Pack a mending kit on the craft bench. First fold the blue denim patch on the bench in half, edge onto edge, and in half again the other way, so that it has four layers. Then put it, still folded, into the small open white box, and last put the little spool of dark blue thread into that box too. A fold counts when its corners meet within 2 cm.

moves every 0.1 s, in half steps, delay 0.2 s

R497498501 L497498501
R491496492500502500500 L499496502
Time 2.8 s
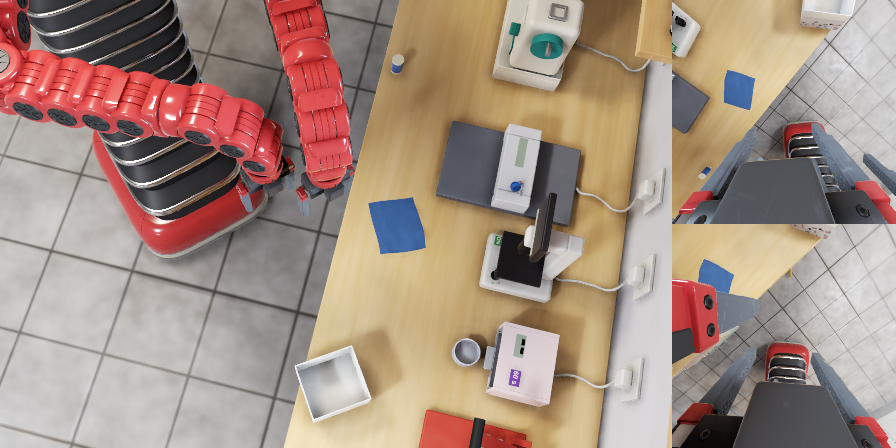C571 R474843380500600500415500448080e427767391 L502841377500600500415500448080e490766426

R480496475500506500500 L499496502500500500460
R463498450500514500500 L500494493497500498460
R447498427500520500500 L503490478492502495470
R432498413500524500500 L507482457482504491500
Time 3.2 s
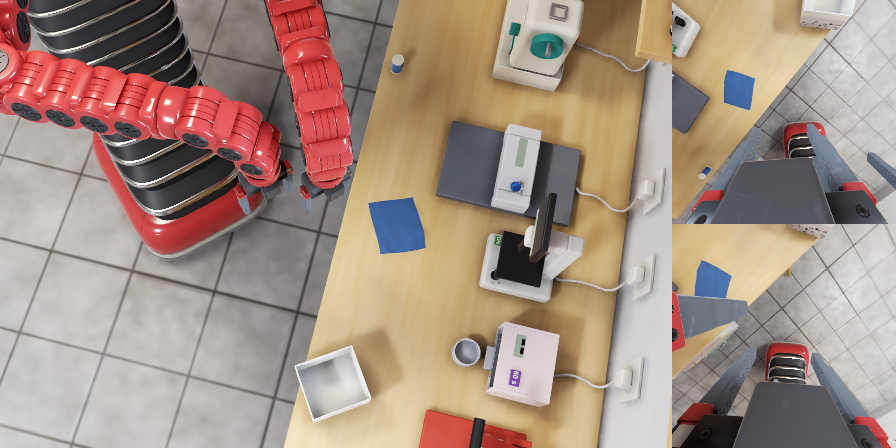C571 R474843379499600500414500449080e426767391 L502841377500600500415500448066e490766425

R422496407500526500500 L513476437474506488500
R417498408498526499500 L518470421468506487500
R413498410498526499500 L519468415467506485500
R408498414500526500500 L520466410465506484500
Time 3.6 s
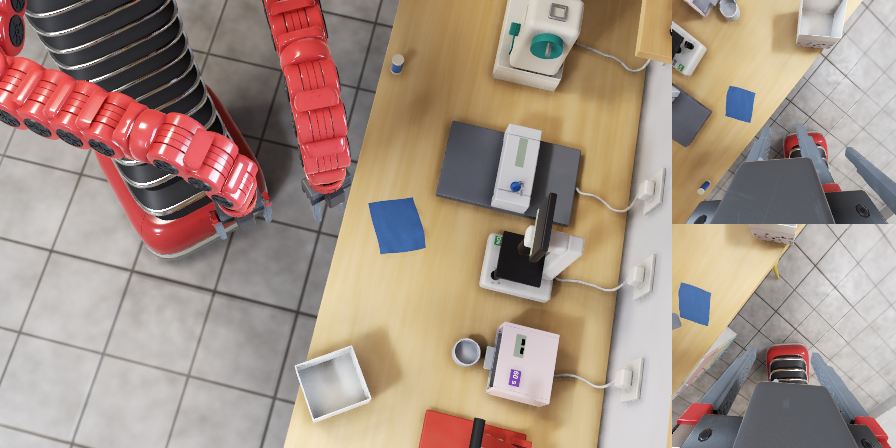C571 R462843363499600501407500463080e418767382 L504838369505599490413499450036e490766425

R406496417500526500500 L519468412464506482500
R403498422500526500500 L520468410463506483500
R400498426500526500500 L519468412463506483500
R399498432500526500500 L519468412463508483500
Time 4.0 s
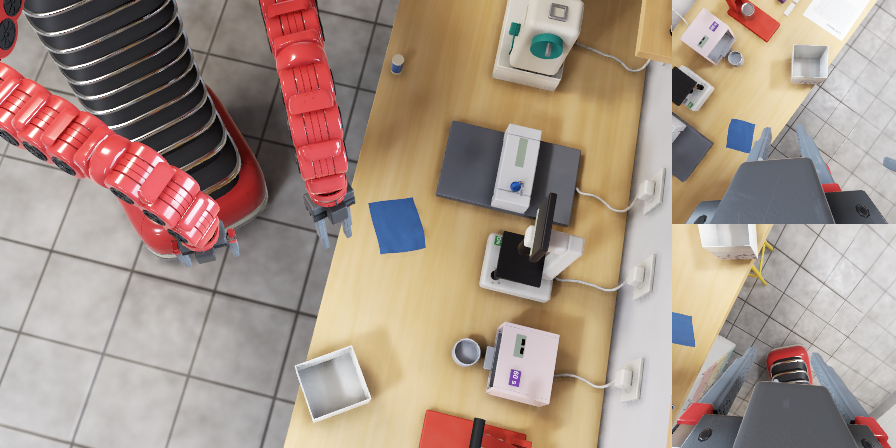C571 R446843347500600500402500478080e406768374 L508833354513595470411498454036e488765423

R400496437500526500500 L520468410463508483500
R412498448500522500500 L520470410463508483500
R429498459499518502500e457488474 L520468410463506483500e494534477
R454498475499512502500 L519468412463506483500
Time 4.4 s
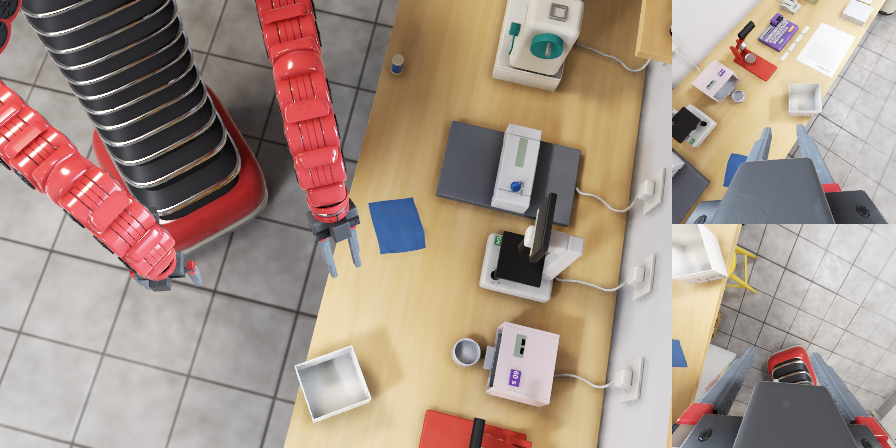C571 R429843335500600500400500494080e393768368 L512828338520585451409498458036e487765421

R476496489 L519468412463506483500
L522468414463506483500
L520468418465506484500
L517474430469506485500
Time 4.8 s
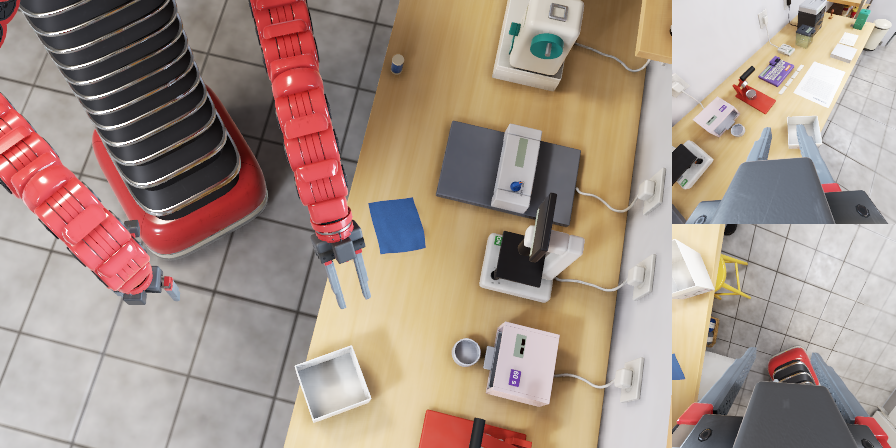C571 R422843330500600500400500501080e386766365 L516823322526571434408498462036e486770417

L513480444475504486500
L507488464482502491500
hold
L501496498
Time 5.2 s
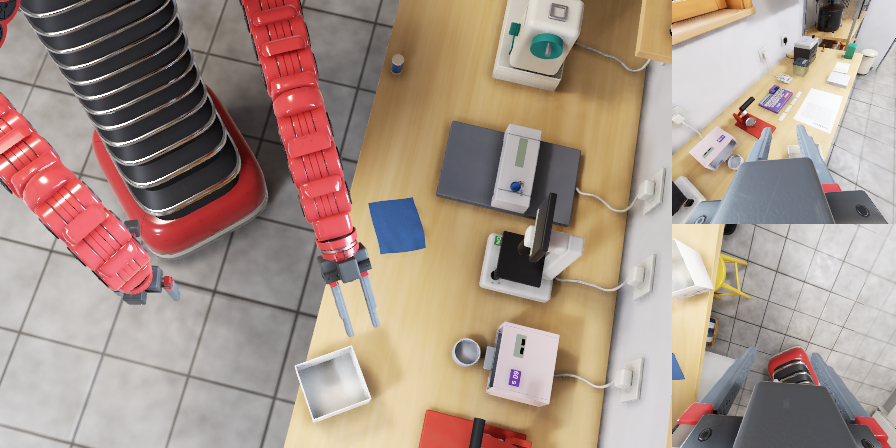C571 R422843330500600500400500501080e386766365 L520819309529557423406500465036e486773411

hold
hold
hold
hold
hold
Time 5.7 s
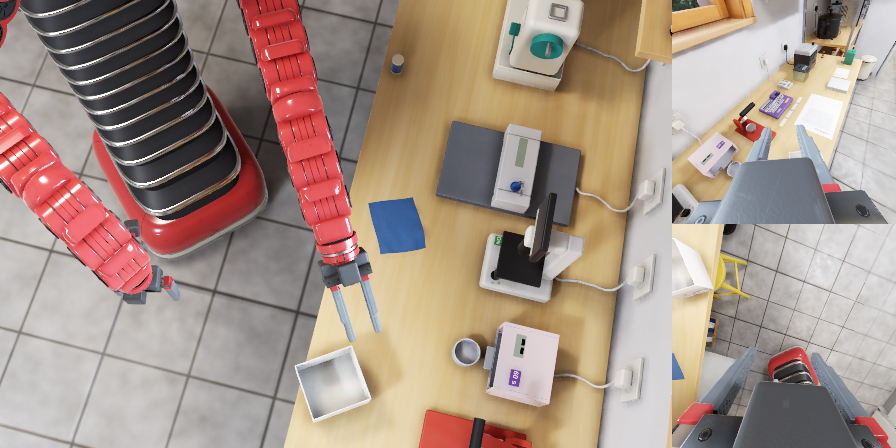C571 R421843330500600500400500501080e386766365 L520818308529554421406500465036e485774410

R499496504 L496494507
hold
hold
hold
hold
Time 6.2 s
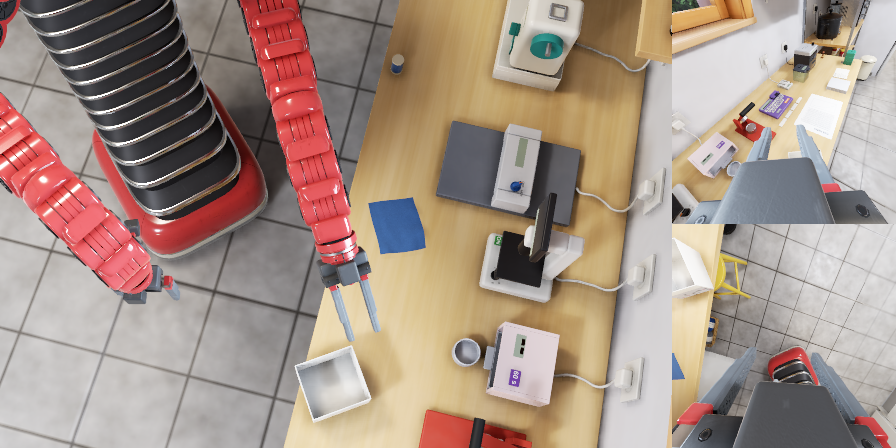C571 R422843330500600500400500500080e386766365 L519818308529554421406500465036e485774410

hold
R498500503 L499500504
R498506503 L499506504
R498516503e502516497 L499516504e502518497
R499526502e503532495 L498526503e501532496
R498538503e503546495 L498538503e499546497
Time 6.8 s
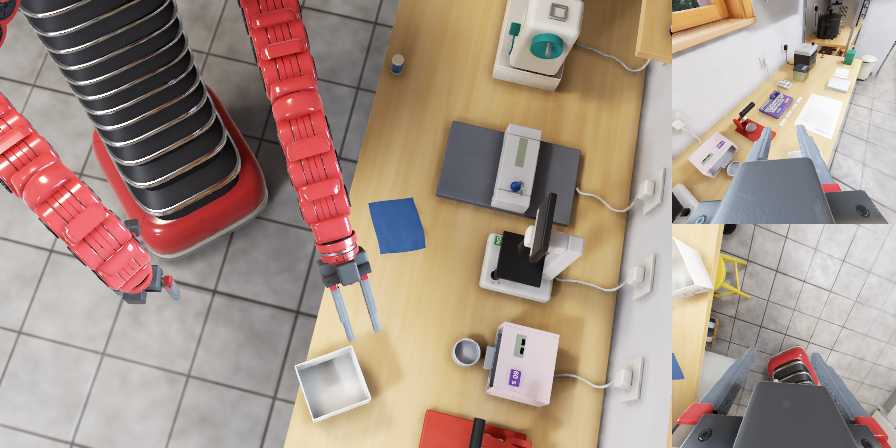C571 R421844330500600500400500501080e386766365 L520818308529554421406500465036e485774410

R499548502 L498546503e501556496
R501538503e505534496 L498536503e501536496
R501530503e505528496 L498530503e502528494
R498524503e502530497 L499524504e501524496
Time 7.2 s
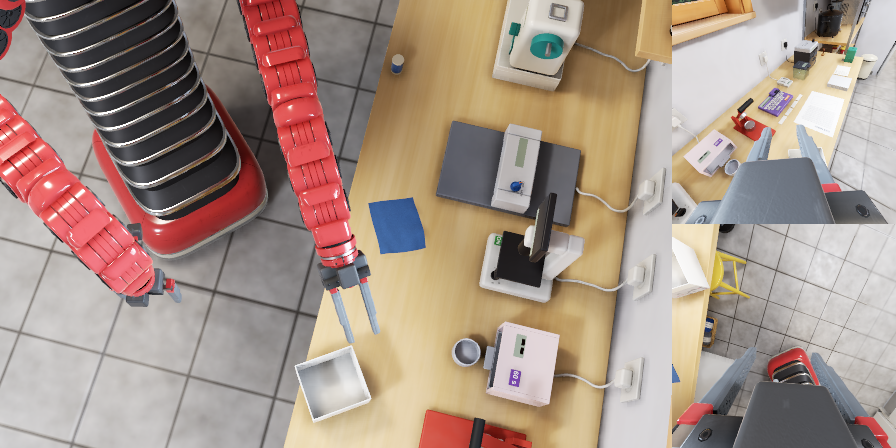C571 R421850330500600500400500501080e386773365 L520825308529554421406500465036e485781410

R498538503e503542495 L499538504e502542497
R498542503 L499540504e502554497
R501538503 L498538503e501548496
R499522502 L498520503e501532496
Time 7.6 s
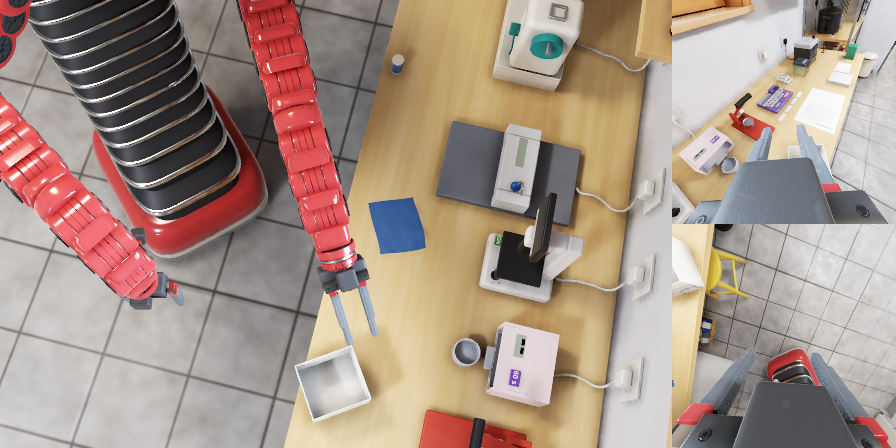C571 R421856330500600500400500501080e386778365 L520831308529554421406500465036e485786410

Re501524496
Re501518496
Re502510497 L498500503e502492494
R499514502e503520495 L498514503e503508495
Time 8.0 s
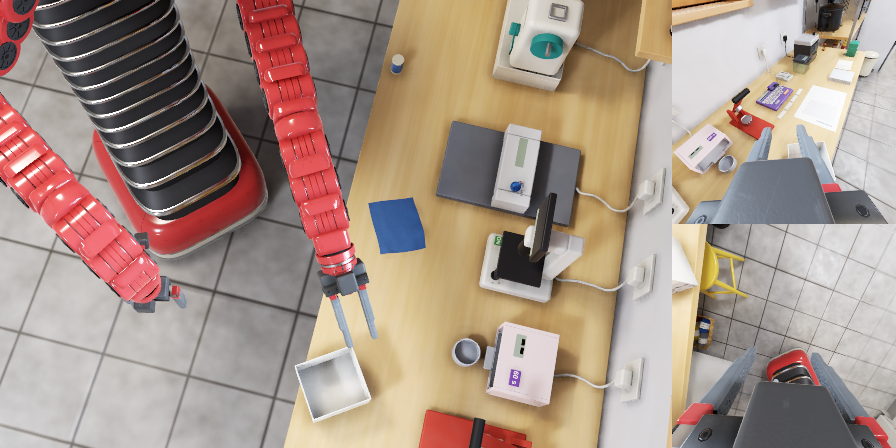C571 R421862330499600500400499500080e386783365 L520836308529554421406500465036e485793411

R499526502e503524495 L498528503e503520495
R501530503e505532496 L499528502e502532497
R499540502e503542495 L499538502e499542494
R498544503e503548495 L499540502e502548497
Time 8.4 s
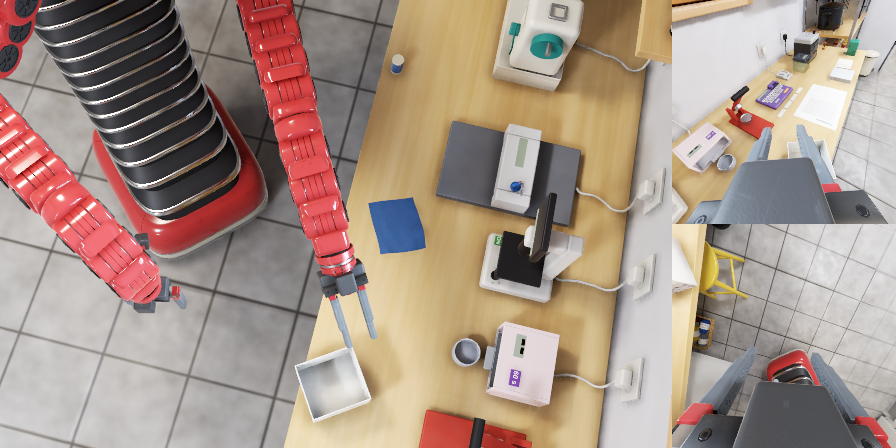C571 R421863330500600500400500501080e386786365 L519838308529554421406500465036e485794410

R498550503e503556495 L498548503e499556497
R501550503e505556496 L498550503e501558498
R499552502e505556496 L499552504e501560498
R499554502e503558495 L499552504e501560498
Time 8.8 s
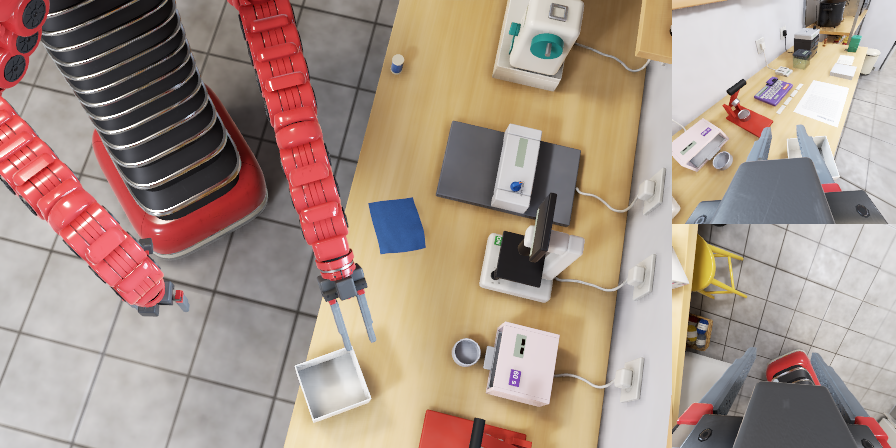C571 R421872330500600500400500500080e386794365 L519846308529554421406500465036e485801410

R498550503 L499548504e502560497
R498540503e504542498 L498538503e501544496
R498540503e505542496 L498540503e501544496
R499546502e503552495 L498548503e501546496
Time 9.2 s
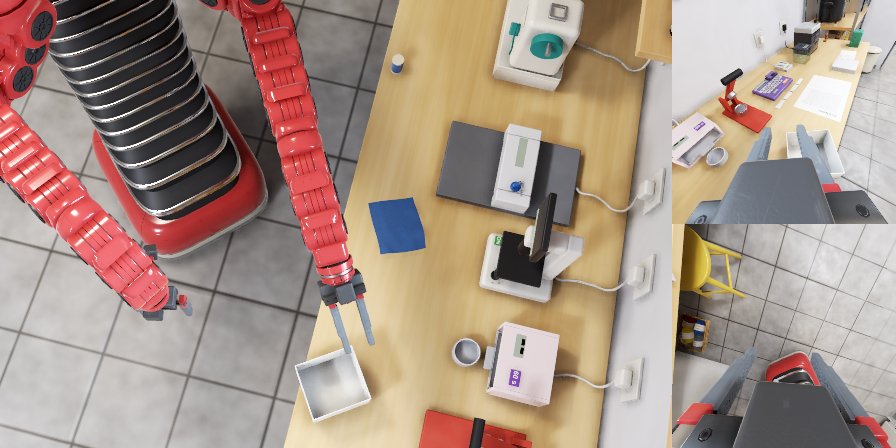C571 R421881330500600500400500501080e386803365 L520856308529554421406500465036e485812410

R501554503 L499554504e501564496
Re504538498 L499534502e501536496
R499530502e502538497 L499530502e501534496
R499536502e502550497 L497538505e502536497
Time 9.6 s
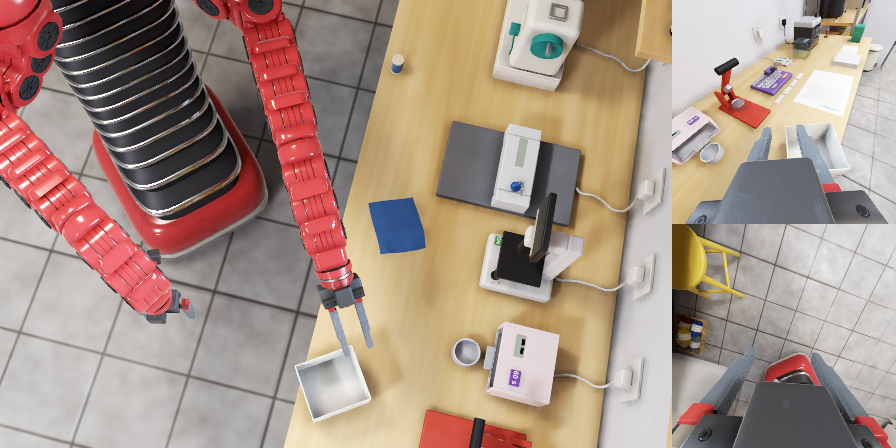C571 R421890330500600500400500501080e386811365 L519865308529554421406500465036e485820410

R499544502e503552495 L499542504e501550498
R499544502e503546495 L501542503e501548498
R501542503e504544498 L499542502e501548496
R498544503e502550497 L498544503e498550496
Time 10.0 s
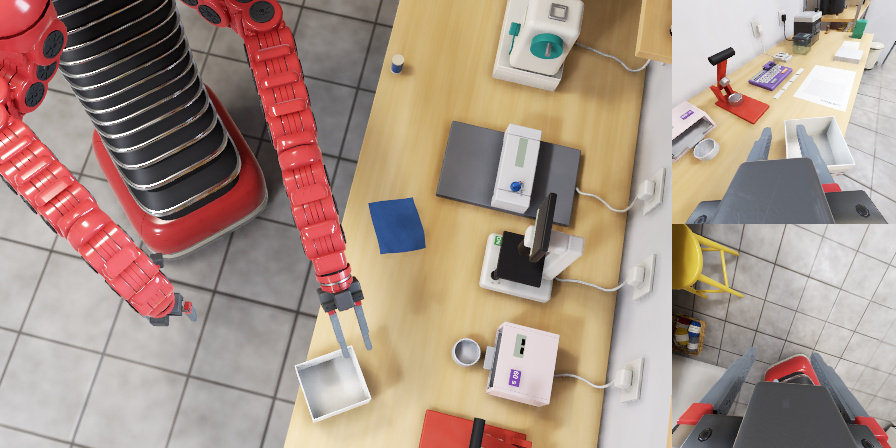C571 R421897330500600500400500501080e386819365 L519872308529554421406500465036e485827410

R498540503e502550497 L498540503e501548498
R499532502e502544497 L501530503e502542497
R499520502 L499518502
L498508503
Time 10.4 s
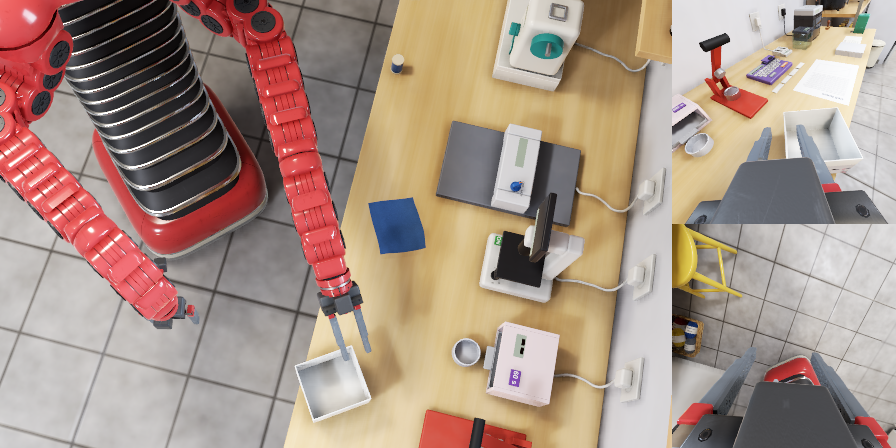C571 R421903331500600500400500501080e386827365 L519879308529554421406500465036e485835410

hold
hold
hold
hold
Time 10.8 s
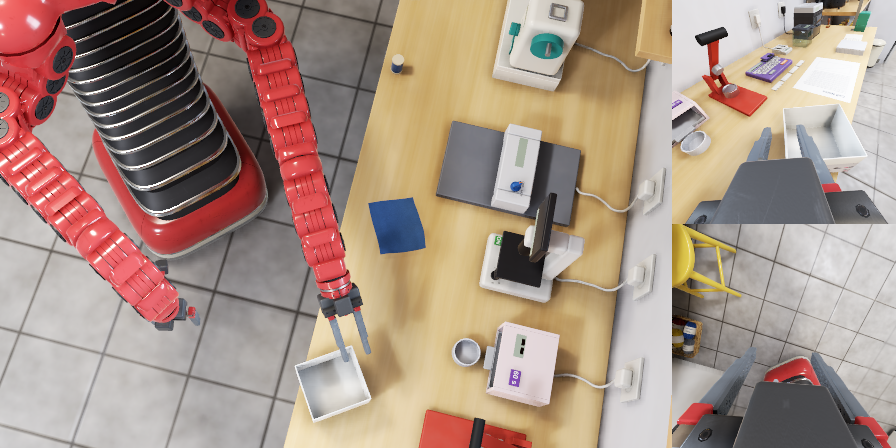C571 R421907330500600500400500501080e386830365 L519882308529554421406500465036e485838410

L499500502500500500494
L501514498500502500500
L504532491
L506548487
L504552486
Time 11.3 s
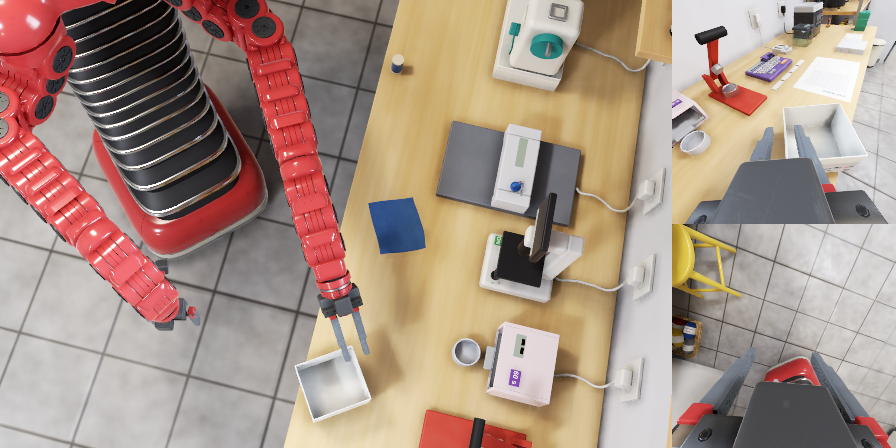C571 R421907330500600500400500500080e386830365 L520883308529554421406500466030e485838410

L504548493
L501542498
L501528503
L499512504500500500500
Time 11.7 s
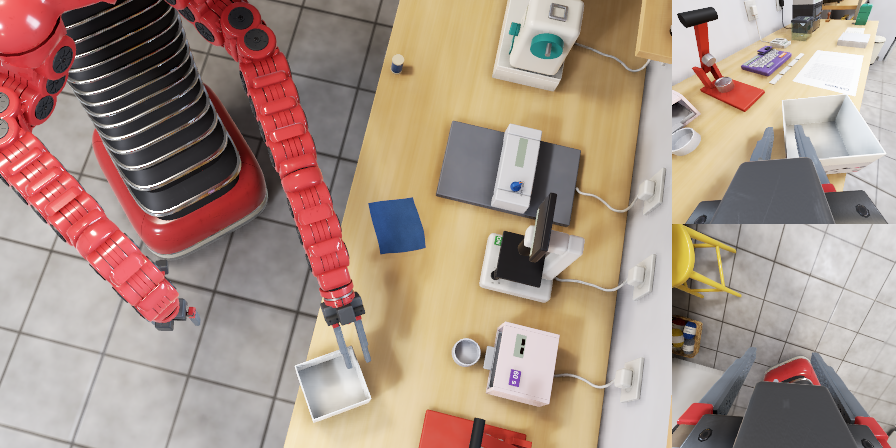C571 R421907330500600500400500500080e386830365 L521892305528554421406500467030e485845406

R499498502
L497496505500500500470
R501498503
hold
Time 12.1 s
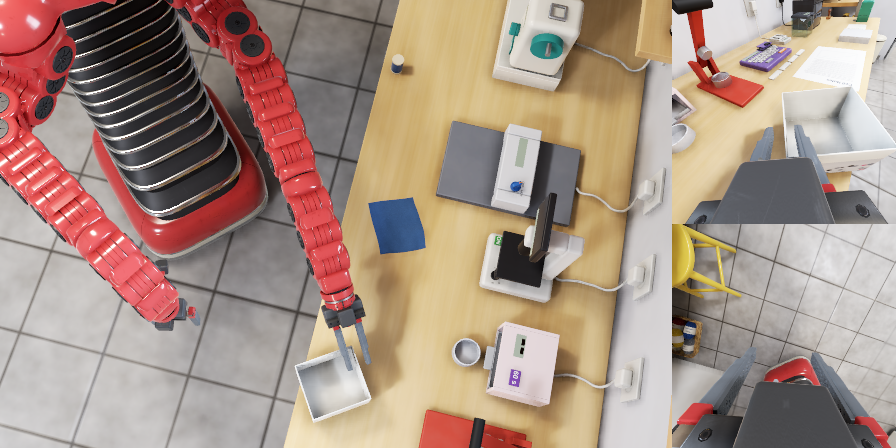C571 R421907330500600500400500501080e386830365 L521896305528554421406500466030e484848406

hold
hold
hold
hold
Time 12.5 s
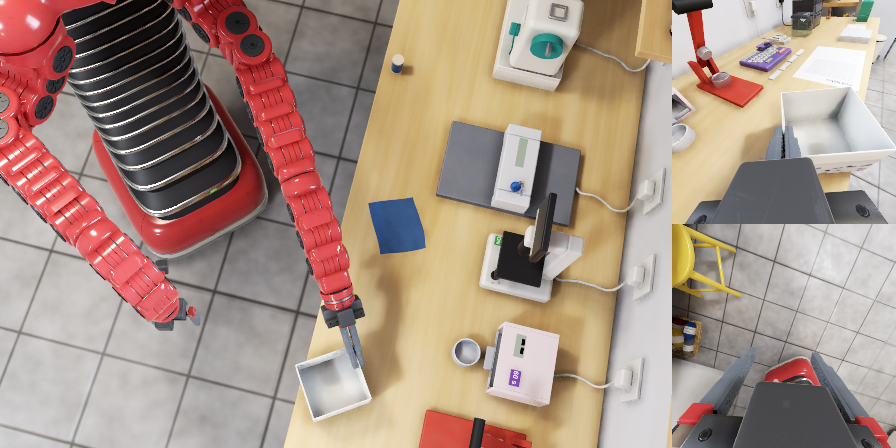C571 R421907330500600500400500501080e386830365 L521896305528554421406500466003e484848406

hold
hold
hold
hold
L498494506
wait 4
L504496519
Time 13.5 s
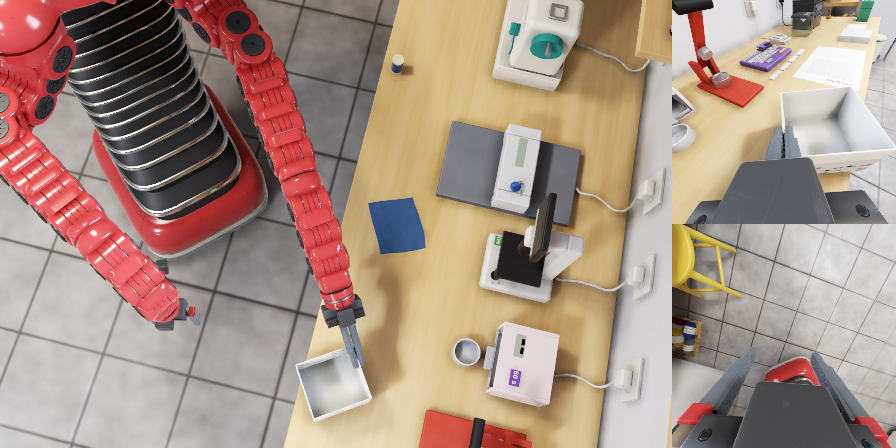C571 R421907330500600500400500500080e386830365 L521896305528554421406500466002e484848406

L510496535e523502531
L520496558
L523494575
L529494588
L530494593
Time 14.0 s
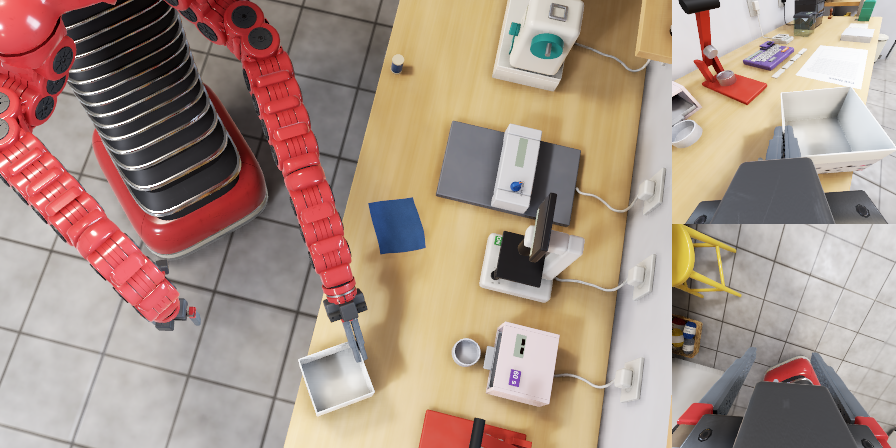C571 R421907331500600500400500500080e386831365 L523896310529554421406500466002e487848410

L532496594
L527496587500504500500
R499498502 L508490553498506499500e510530554
L499488528e486562529
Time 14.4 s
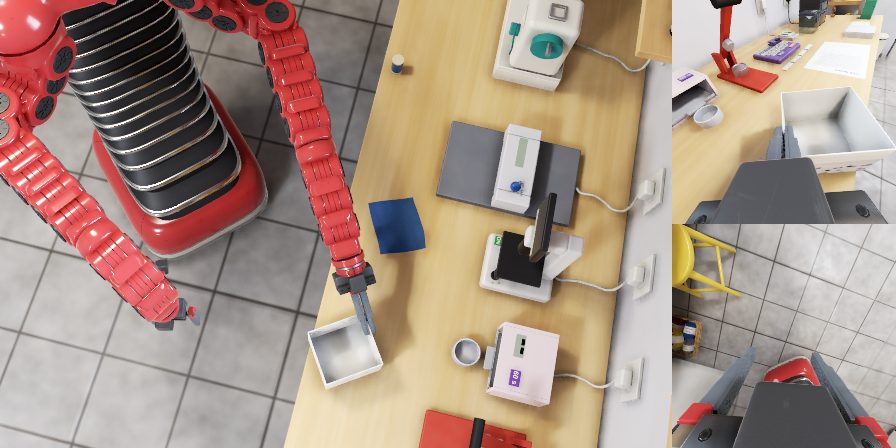C571 R421907331500600500400500501080e386831365 L528895325529554421406500466002e493847426

L508492524497500501500e468588513
L523502534499496502500e468576508
L522506536e472556506
L515504529e476538501
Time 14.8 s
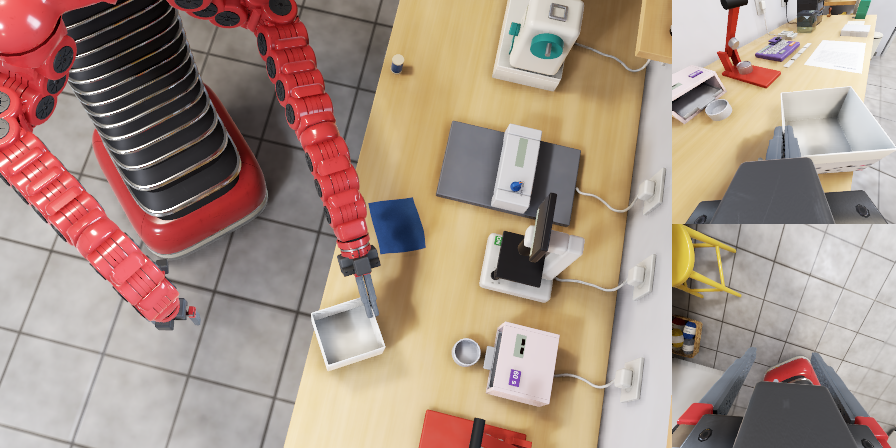C571 R421907331500600500400500500080e386830365 L529894332527554420405500469002e492854434

L507500522e483526496
R499498502 L507500522e485522497
L504498519
L510496528e484518502
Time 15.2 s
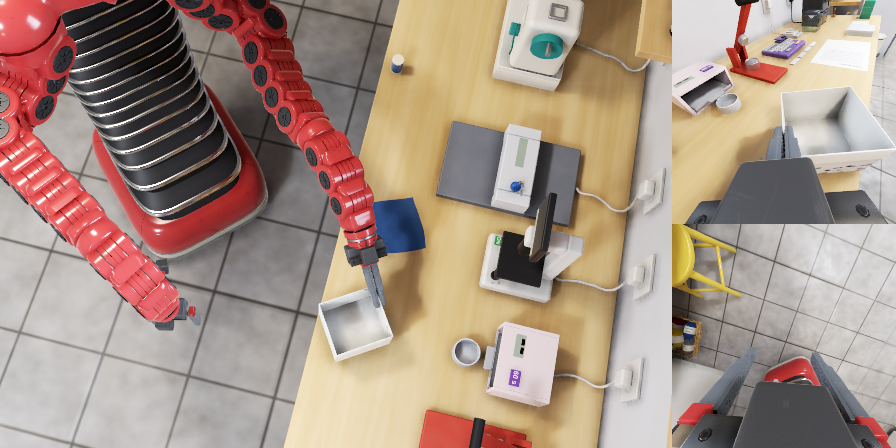C571 R421907331500600500400500500080e386830365 L533895338527554420406500467002e487862435

L516500549e472528503
L522500562e471534500
L522502562500498500500e477532499
L515500543501498498524e488522497
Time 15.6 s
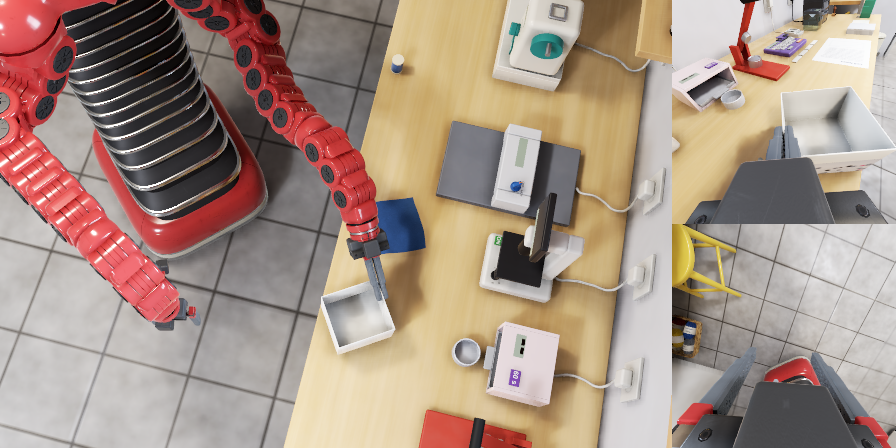C571 R421907331500600500400500501080e386830365 L534895341527554420405500467002e484866435

hold
L505496508
hold
hold
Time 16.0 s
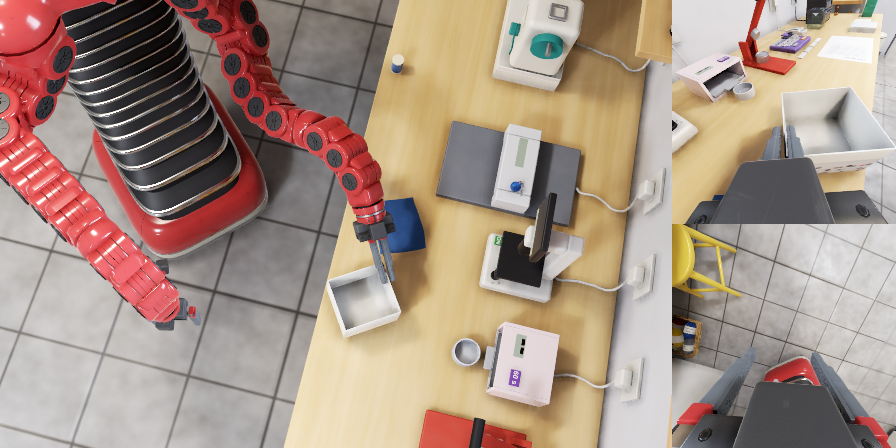C571 R422907331500600500400500500080e386830365 L538895351528554420406500467015e480870435

hold
L499490502502500501518
L499472502506500502500e514484490
L501454510515502503500e528468482
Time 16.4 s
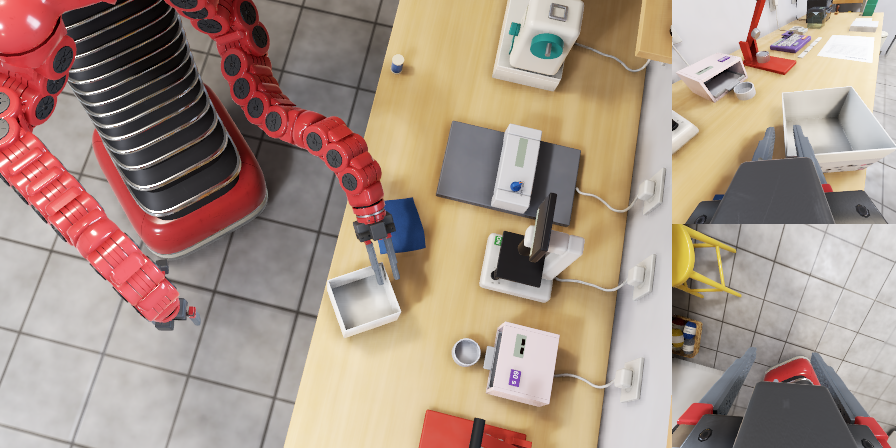C571 R421907331500600500400500501080e386830365 L538896351528554421406500467033e480870435

L505442529527506503500e541450484
L511446557537508505500e558428495
R499498502 L517464587548510507500
L522486610557510508500
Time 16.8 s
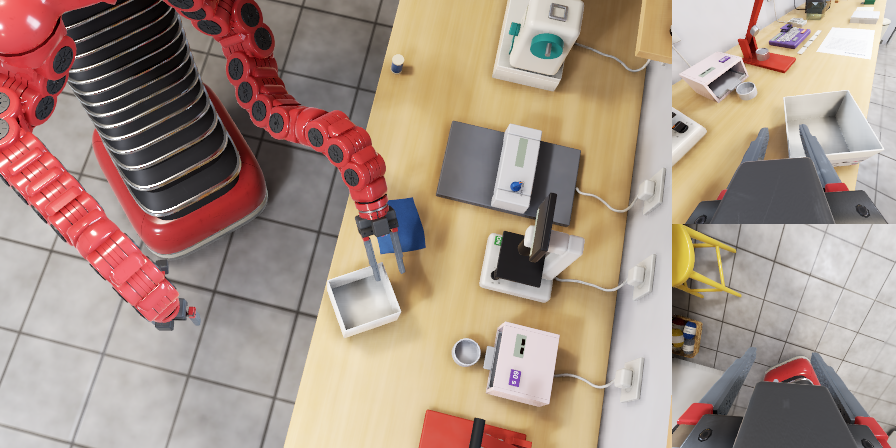C571 R421907330500600500400500501080e386830365 L538889354526562426405502469044e483866433

L524496618560512510500e588408533
R499496502 L523496615560512510500e590400542
L521500614558512509500e593394548
L518500605551510509500e578402546
